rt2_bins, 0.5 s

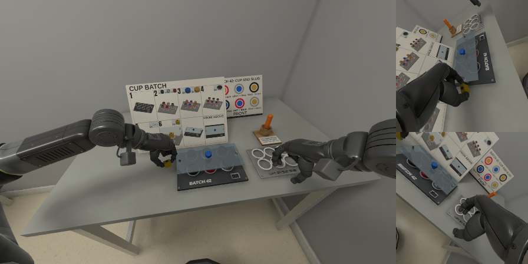R 440 -141 111, 0 0 -100, 82 57 0, 47, tips 15 16 125, 24 77 126, 7 77 126, -10 40 66, -22 39 60. L 396 234 77, 0 0 -100, -75 66 0, 10, tips 15 -28 124, 16 -62 125, 7 -44 65, -10 -41 58, -21 -40 52. Base. Camera 155 28 461, 72 25 -65, 29 -96 -4

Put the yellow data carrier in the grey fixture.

0 128 128 128 128 128 128 132 128 128 128 128 128 128 128 128 128 128 128 128 128 128 128 145 43 131 128 129 91 255 128 128 128 128 128 128 128 127 126 128 128 128 128 128 127 128 128 128
